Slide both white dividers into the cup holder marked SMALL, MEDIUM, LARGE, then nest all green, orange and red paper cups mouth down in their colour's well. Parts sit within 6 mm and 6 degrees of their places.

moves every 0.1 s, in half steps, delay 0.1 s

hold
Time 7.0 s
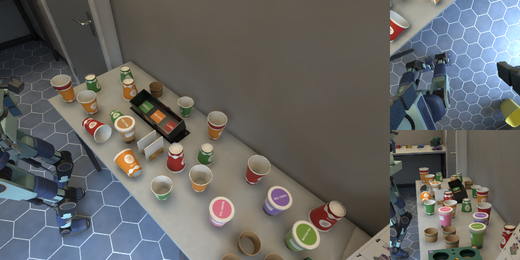C551 R379635349499600500542500409138e302545384

hold
Re496502490
Re493502482
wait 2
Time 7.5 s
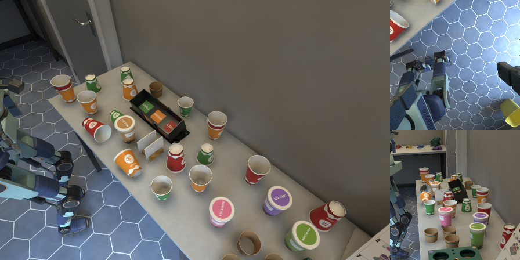C551 R379635349499600500542500409138e301545382

hold
hold
B500497502
B500493505
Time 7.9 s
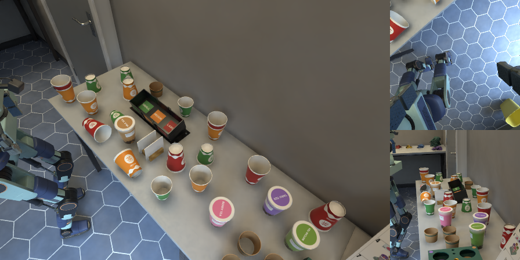C551 R380634349499600500542500409138e301545382

B501489508
B501485511
B502481513
B502477516
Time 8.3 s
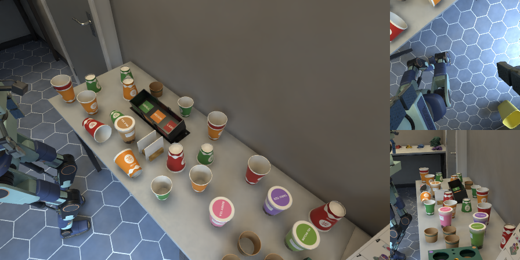C551 R383635346499600500544500410138e303545378

B502475518
B502472520
B502469522
B503467524
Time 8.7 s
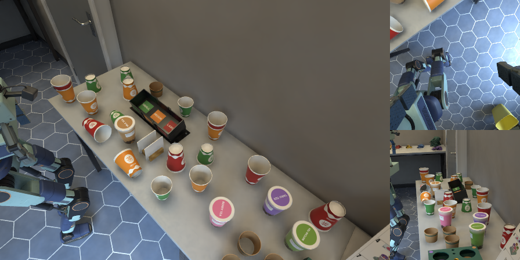C551 R393635340499600499550500413138e311545365

B503465525
B503464526
B503463527
B503463527
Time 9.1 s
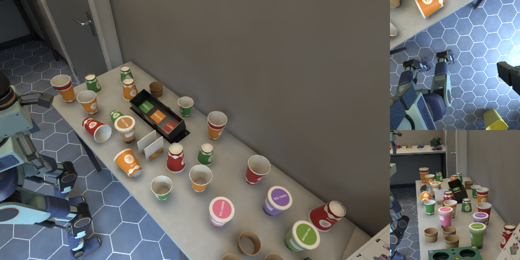C551 R403635334499600499556500417138e319545356

B503462527
B503463526
B503464526
B503465525
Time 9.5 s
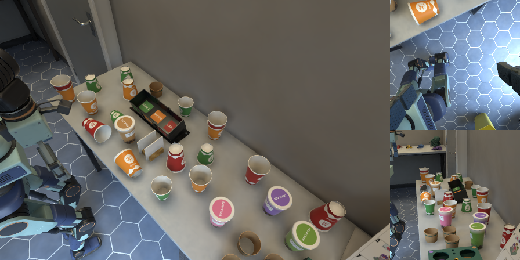C551 R417635328499600499563500423138e333545340

B503466524
B503468523
B503471521
B502474519
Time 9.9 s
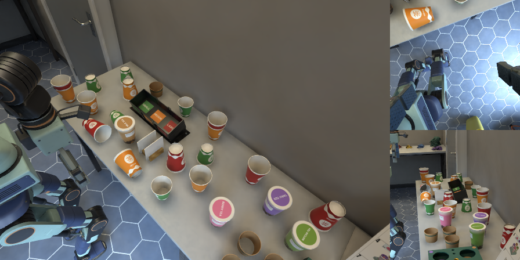C551 R428635324499600499569500427138e343545330

B502477517
B501480514
B501484511
B501488509
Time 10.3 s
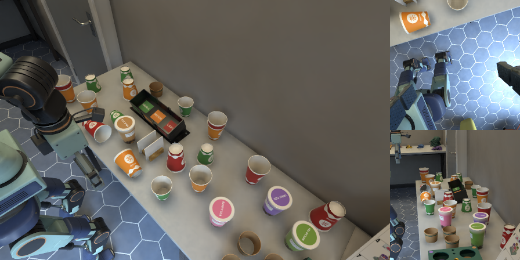C551 R436635321499600499572500430138e350545324

B501492506
B500496503
hold
hold
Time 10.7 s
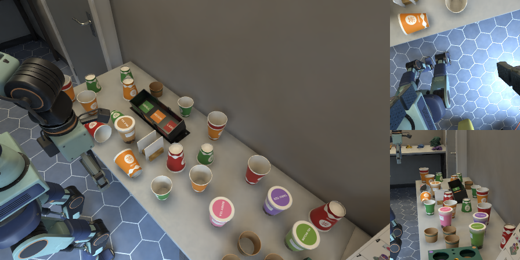C551 R437635321499600499573500431138e352545323

hold
hold
hold
R502496507
R503496517500500500496
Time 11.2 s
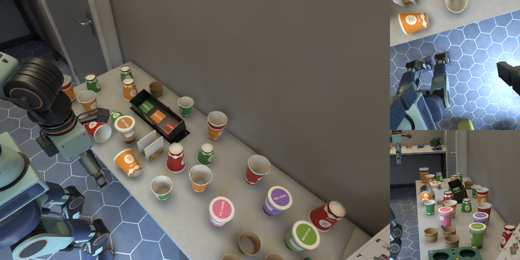C551 R437634321499600499572500431138e352545323

R511512544
R516532570500500500481
R520546583
R520552586503500500472
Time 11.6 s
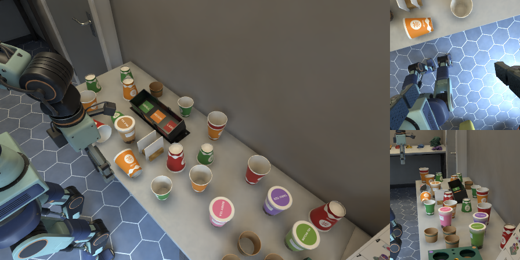C551 R439637330499600499573500431129e355544327

R519554584
R519556584501500499468
R519558584
R520558583501500499474
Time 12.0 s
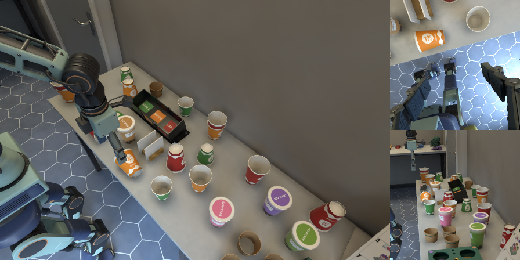C551 R444649349499600500572501431089e365544339

R520558583
R522558584501500499471
R520560583
R519560582501500499482
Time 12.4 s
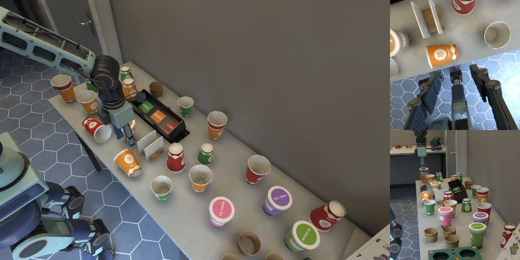C551 R448662367498600499572501431051e374548355

R519560582
R522562582501500499488
R520562577
R519564579e531544563
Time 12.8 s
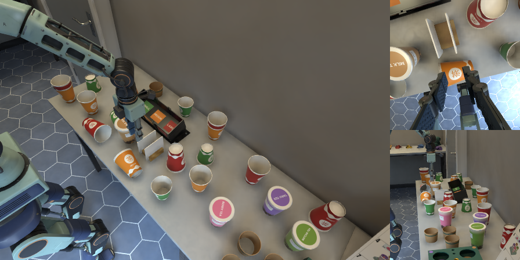C551 R453678387498600499572500431028e385557374

R517566575e531546560
R517566566e528546552
R511552538e522532532
R503536514e514518514
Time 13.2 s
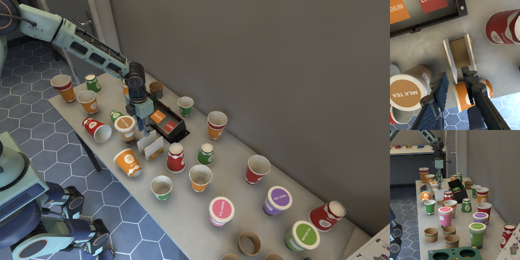C551 R457692401498600499572500431028e392567385

R500518503e507506504
Re501500499
hold
hold
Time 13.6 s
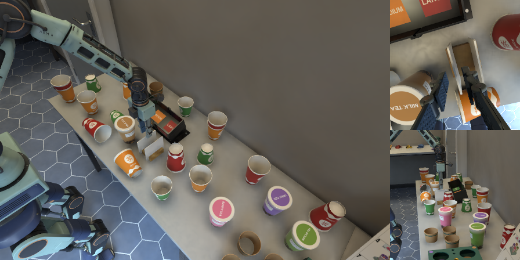C551 R457696402499600500572501431028e393568385

R503518500
R504538501500502497500
R501548501
R500544500
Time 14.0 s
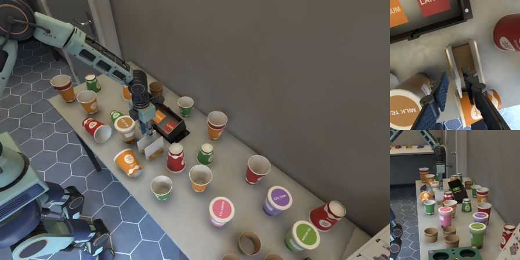C551 R457701402500600500572500430028e395571387

R500532500
R501520501500500500472
R500510500
hold
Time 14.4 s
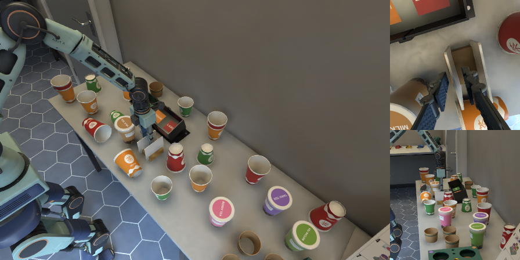C551 R457707402500600499572500430025e398574389

hold
R500500500
hold
hold
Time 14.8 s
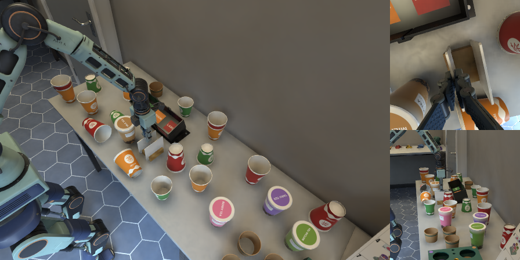C551 R457708402500600500572500430003e398574389

hold
hold
R501488499
R501472499
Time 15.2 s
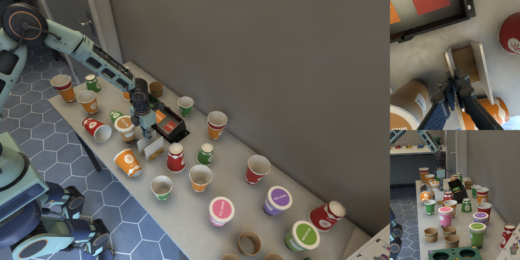C551 R457707402500600500572500430003e398573389

R501444499
R500420503501500499500e463462481
R497404511504500498500e458456474
R493402524508498500500e461458468
